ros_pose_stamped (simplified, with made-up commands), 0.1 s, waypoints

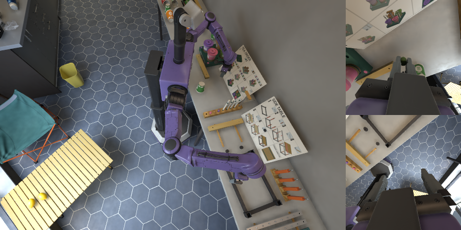R 412 -572 432, 0 0 -100, 0 -100 0, 94. L 403 242 159, 0 -1 -100, -28 -96 1, 17. Base. Camera 131 -691 1264, -7 40 -91, 99 17 0
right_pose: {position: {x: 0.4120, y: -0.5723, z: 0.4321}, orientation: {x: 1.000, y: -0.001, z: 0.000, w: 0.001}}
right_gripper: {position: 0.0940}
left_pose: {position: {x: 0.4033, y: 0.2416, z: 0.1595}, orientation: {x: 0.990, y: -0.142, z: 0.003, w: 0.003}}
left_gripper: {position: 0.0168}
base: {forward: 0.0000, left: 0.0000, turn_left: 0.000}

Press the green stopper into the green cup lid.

right_pose: {position: {x: 0.4125, y: -0.5721, z: 0.4319}, orientation: {x: 1.000, y: 0.003, z: 0.001, w: 0.001}}
left_pose: {position: {x: 0.4135, y: 0.3145, z: 0.1704}, orientation: {x: 0.990, y: -0.141, z: 0.004, w: 0.000}}
left_gripper: {position: 0.0088}
